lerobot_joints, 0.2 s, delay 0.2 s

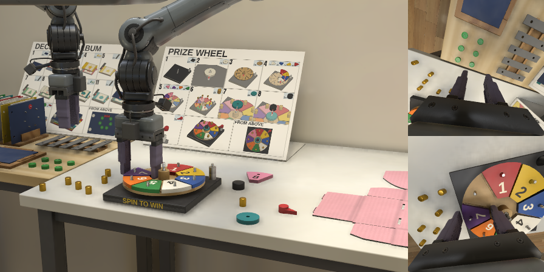R joints 75 -6 -120 96 -63 -18 13, 271 58 45, 0 0 -100, -2 -100 0, 66. L joints 88 59 -120 113 -60 -13 60, 379 321 109, 0 0 -100, 99 17 0, 38. Torso joints 598. Base. Camera -765 -542 421, 89 39 -24, 40 -92 -1
{"right_j1.pos": 75.2, "right_j2.pos": -6.3, "right_j3.pos": -120.3, "right_j4.pos": 96.5, "right_j5.pos": -62.8, "right_j6.pos": -17.6, "right_j7.pos": 13.3, "right_grip.pos": 70, "left_j1.pos": 87.6, "left_j2.pos": 59.1, "left_j3.pos": -120.0, "left_j4.pos": 112.7, "left_j5.pos": -60.4, "left_j6.pos": -13.0, "left_j7.pos": 60.3, "left_grip.pos": 41, "t1.pos": 597.9, "forward.pos": 0.0, "left.pos": 0.0, "turn_left.pos": 0.0}

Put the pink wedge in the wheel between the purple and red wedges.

{"right_j1.pos": 79.3, "right_j2.pos": -5.3, "right_j3.pos": -115.8, "right_j4.pos": 101.9, "right_j5.pos": -67.8, "right_j6.pos": -15.1, "right_j7.pos": 18.0, "right_grip.pos": 75, "left_j1.pos": 87.6, "left_j2.pos": 59.1, "left_j3.pos": -120.0, "left_j4.pos": 112.7, "left_j5.pos": -60.4, "left_j6.pos": -13.0, "left_j7.pos": 60.3, "left_grip.pos": 41, "t1.pos": 597.9, "forward.pos": -0.1, "left.pos": 0.0, "turn_left.pos": 0.0}
